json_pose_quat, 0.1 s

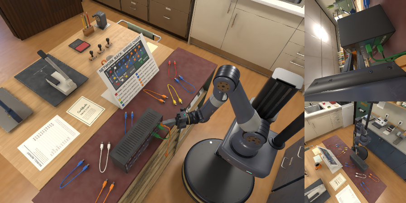R 260 -423 990, 74 -67 -1, 0 0 -100, 13. Base. Camera 767 -166 2005, -48 -32 -82, -56 83 0
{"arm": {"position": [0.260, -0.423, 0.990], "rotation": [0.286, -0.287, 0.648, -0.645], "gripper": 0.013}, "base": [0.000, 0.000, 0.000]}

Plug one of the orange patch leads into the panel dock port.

{"arm": {"position": [0.260, -0.427, 0.991], "rotation": [0.286, -0.287, 0.647, -0.646], "gripper": 0.000}}
